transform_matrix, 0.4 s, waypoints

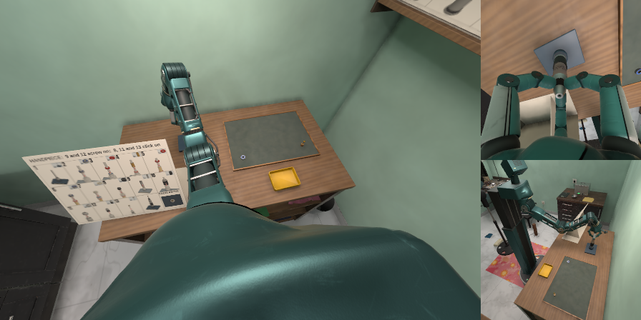R 668 24 981, 0 0 -100, -88 -48 0, 16, tips 0 -18 136, 13 7 136, -14 8 136. Base. Camera 97 -25 1494, 48 -19 -86, -36 -93 0
matrix: 0.479 -0.878 0.003 0.668 -0.878 -0.479 -0.001 0.024 0.002 -0.002 -1.000 0.981; gripper: 0.016; thumb: 0.000 -0.018 0.136; index: 0.013 0.007 0.136; middle: -0.014 0.008 0.136
base: 0.000 0.000 0.000

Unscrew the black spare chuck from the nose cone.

matrix: 0.987 -0.164 0.002 0.669 -0.164 -0.987 -0.001 0.024 0.002 0.000 -1.000 0.981; gripper: 0.001; thumb: 0.000 -0.005 0.129; index: 0.000 0.000 0.126; middle: 0.000 0.000 0.126
